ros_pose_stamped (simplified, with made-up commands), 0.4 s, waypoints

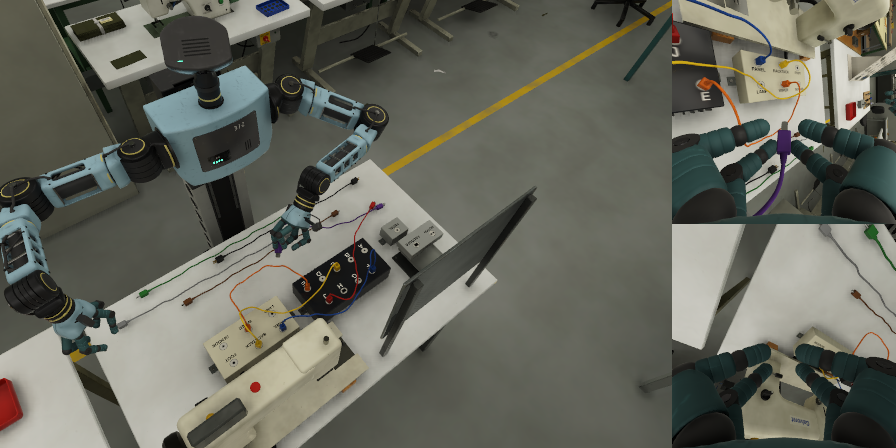R 390 -522 297, 21 15 -97, -57 82 0, 20, tips 19 -19 109, 19 18 108, -19 21 131, -19 -21 131. L 413 -24 243, 26 -70 -67, -13 -71 69, 24, tips 19 20 109, 19 -20 109, -19 -13 130, -19 13 129. Base. Camera 959 -329 1306, -41 38 -83, 61 79 6
right_pose: {position: {x: 0.3897, y: -0.5216, z: 0.2967}, orientation: {x: -0.297, y: 0.946, z: 0.039, w: 0.125}}
right_gripper: {position: 0.0200}
right_thumb: {thumb_x: 0.0186, thumb_y: -0.0187, thumb_z: 0.1088}
right_index: {index_x: 0.0186, index_y: 0.0175, index_z: 0.1077}
right_middle: {middle_x: -0.0186, middle_y: 0.0209, middle_z: 0.1311}
right_ring: {ring_x: -0.0186, ring_y: -0.0213, ring_z: 0.1311}
left_pose: {position: {x: 0.4133, y: -0.0242, z: 0.2434}, orientation: {x: 0.913, y: -0.010, z: 0.144, w: 0.382}}
left_gripper: {position: 0.0237}
left_thumb: {thumb_x: 0.0186, thumb_y: 0.0198, thumb_z: 0.1092}
left_index: {index_x: 0.0186, index_y: -0.0201, index_z: 0.1093}
left_middle: {middle_x: -0.0186, middle_y: -0.0133, middle_z: 0.1297}
left_ring: {ring_x: -0.0186, ring_y: 0.0135, ring_z: 0.1290}
base: {forward: 0.0000, left: 0.0000, turn_left: 0.000}

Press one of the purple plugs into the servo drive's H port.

right_pose: {position: {x: 0.3896, y: -0.5214, z: 0.2968}, orientation: {x: -0.297, y: 0.946, z: 0.039, w: 0.125}}
right_gripper: {position: 0.0207}
right_thumb: {thumb_x: 0.0186, thumb_y: -0.0188, thumb_z: 0.1088}
right_index: {index_x: 0.0186, index_y: 0.0175, index_z: 0.1085}
right_middle: {middle_x: -0.0186, middle_y: 0.0209, middle_z: 0.1312}
right_ring: {ring_x: -0.0186, ring_y: -0.0214, ring_z: 0.1310}
left_pose: {position: {x: 0.4294, y: -0.0225, z: 0.2437}, orientation: {x: 0.918, y: 0.054, z: 0.119, w: 0.375}}
left_gripper: {position: 0.0234}
left_thumb: {thumb_x: 0.0186, thumb_y: 0.0199, thumb_z: 0.1092}
left_index: {index_x: 0.0186, index_y: -0.0197, index_z: 0.1093}
left_middle: {middle_x: -0.0186, middle_y: 0.0024, middle_z: 0.1227}
left_ring: {ring_x: -0.0186, ring_y: -0.0020, ring_z: 0.1222}
base: {forward: -0.0001, left: 0.0001, turn_left: 0.000}
